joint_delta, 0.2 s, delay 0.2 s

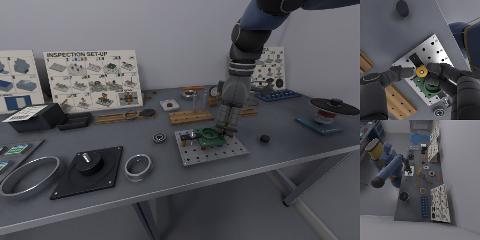R joints 146 44 -106 137 -77 45 31, 461 -183 62, -1 0 -100, -88 48 1, 26, tips 0 -25 158, 15 23 160, -15 23 160. Torso joints 282. Base. Head -3 34. Camera 142 -9 316, 83 -4 -56, -5 -100 0

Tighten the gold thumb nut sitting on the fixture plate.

R506497494501508500057499t500500500i500500500m500500500
